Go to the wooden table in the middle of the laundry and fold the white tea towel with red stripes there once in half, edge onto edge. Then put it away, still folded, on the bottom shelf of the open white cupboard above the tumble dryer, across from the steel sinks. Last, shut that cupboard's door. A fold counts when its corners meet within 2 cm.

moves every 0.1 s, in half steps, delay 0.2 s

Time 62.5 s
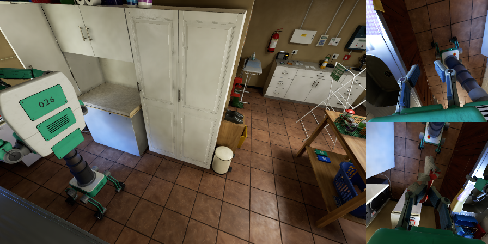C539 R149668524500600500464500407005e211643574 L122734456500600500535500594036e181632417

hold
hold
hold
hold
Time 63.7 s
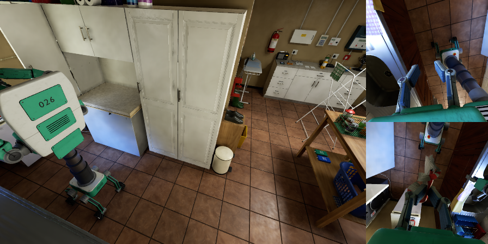C539 R149668524500600500464500407005e211643574 L122734456500600500535500594036e181632417

hold
hold
hold
hold
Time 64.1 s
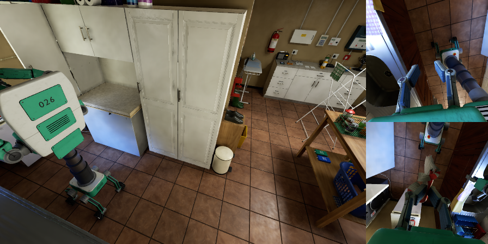C539 R149668524500600500464500407005e211643574 L122734456500600500535500594036e181632417

hold
hold
hold
hold
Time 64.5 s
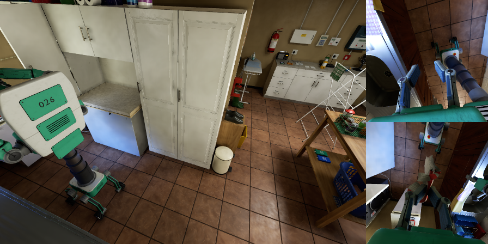C539 R149668524500600500464500407005e211643574 L122734456500600500535500594036e181632417

hold
hold
hold
hold
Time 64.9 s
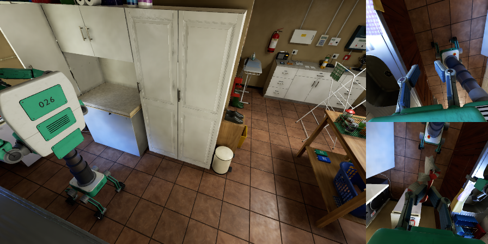C539 R149668524500600500464500407005e211643574 L122734456500600500535500594036e181632417

hold
hold
hold
hold
